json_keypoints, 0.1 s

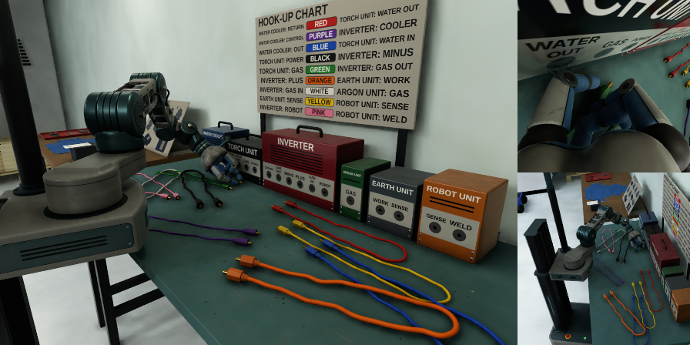R 520 383 17, 55 -53 -65, -69 -72 0, 26, tips 0 -22 157, -16 0 122, 0 22 158, 23 0 94. Base. Camera 138 -742 391, 37 88 -28, 92 -39 -2
{"arm": {"points": [453.8, 445.9, 94.4, 535.4, 399.0, 16.5, 503.9, 366.1, 16.6], "thumb": [0.0, -22.1, 157.5], "index": [-16.1, 0.0, 122.1], "middle": [0.0, 22.5, 157.7], "ring": [22.8, 0.0, 94.3]}, "base": [0.0, 0.0, 0.000]}

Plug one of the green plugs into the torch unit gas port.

{"arm": {"points": [453.7, 446.0, 93.7, 535.4, 399.1, 15.9, 503.8, 366.2, 16.0], "index": [-22.2, 0.0, 111.9], "middle": [0.0, 22.2, 157.9], "ring": [23.4, 0.0, 98.3]}}
